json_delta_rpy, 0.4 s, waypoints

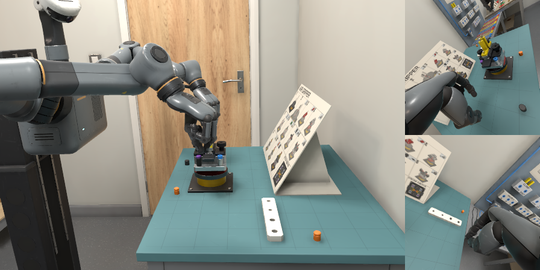R 510 -287 220, 0 -1 -100, 96 -27 0, 0, tips 14 42 121, 24 51 125, 6 44 68, -13 41 61. L 480 214 148, 1 0 -100, -71 70 0, 18, tips 17 -23 123, 26 -70 125, 6 -44 75, -13 -41 67. Base. Camera 584 -1019 467, -10 95 -28, 99 8 -6

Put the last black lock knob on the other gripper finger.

{"right": {"position": {"x": -0.4, "y": 0.7, "z": 0.3}, "rotation": {"roll": 0.0, "pitch": -0.1, "yaw": -0.1}, "thumb": {"thumb_x": 0.8, "thumb_y": 1.0, "thumb_z": -0.1}, "index": {"index_x": 0.0, "index_y": -2.0, "index_z": -1.0}, "middle": {"middle_x": 0.0, "middle_y": 0.0, "middle_z": 0.1}, "ring": {"ring_x": -0.1, "ring_y": 0.2, "ring_z": -0.4}}, "left": {"position": {"x": -64.3, "y": -44.2, "z": -85.2}, "rotation": {"roll": -0.3, "pitch": -0.2, "yaw": -28.8}, "thumb": {"thumb_x": 0.1, "thumb_y": 0.2, "thumb_z": 0.0}, "index": {"index_x": 0.6, "index_y": 0.0, "index_z": 0.0}, "middle": {"middle_x": 0.0, "middle_y": 0.5, "middle_z": 0.0}, "ring": {"ring_x": 0.0, "ring_y": 0.0, "ring_z": 0.1}}}
